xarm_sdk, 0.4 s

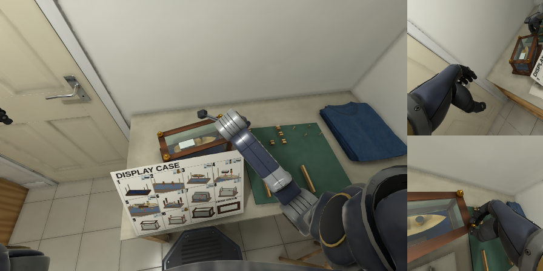R 481 -178 981, 0 0 -100, 82 -58 0, 7, tips 14 35 124, 23 57 125, 6 57 123, -10 42 57, -22 41 52. L 377 413 1259, 18 -11 -98, -85 49 -21, 66, tips 15 -6 125, 21 -87 125, 4 -87 125, -12 -88 122, -27 -89 109. Base. Head -9 56. Camera 101 -8 1577, 55 -8 -83, -15 -99 0
right.set_servo_cartesian([480.7, -178.0, 981.0, 179.9, 0.1, 54.8])
right.set_gripper_position(61)
right.move_thumb(14.2, 35.0, 123.6)
right.move_index(23.3, 56.8, 124.5)
right.move_middle(6.1, 57.0, 123.1)
right.move_ring(-10.1, 41.8, 56.7)
right.move_little(-21.7, 41.4, 51.6)
left.set_servo_cartesian([376.8, 412.7, 1258.9, -167.9, -0.1, -120.0])
left.set_gripper_position(583)
left.move_thumb(15.2, -6.4, 124.8)
left.move_index(21.5, -87.2, 125.4)
left.move_middle(4.1, -87.4, 125.4)
left.move_ring(-12.4, -87.7, 121.6)
left.move_little(-27.1, -88.7, 109.3)
base.move(0.0, 0.0, 0.0)
head.move(-8.5, 56.5)

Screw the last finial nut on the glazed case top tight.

right.set_servo_cartesian([481.6, -177.9, 985.7, 180.0, -0.3, 53.5])
right.set_gripper_position(142)
right.move_thumb(14.2, 30.3, 123.8)
right.move_index(23.3, 62.6, 124.5)
right.move_middle(6.2, 62.0, 123.3)
right.move_ring(-9.2, 40.6, 57.7)
right.move_little(-21.2, 40.9, 52.0)
left.set_servo_cartesian([377.1, 412.4, 1259.1, -168.0, -0.1, -120.0])
left.move_index(21.5, -87.0, 125.4)
left.move_middle(4.1, -87.7, 125.3)
left.move_ring(-12.1, -88.1, 121.6)
left.move_little(-27.5, -89.7, 109.0)
base.move(0.1, 0.1, 0.0)
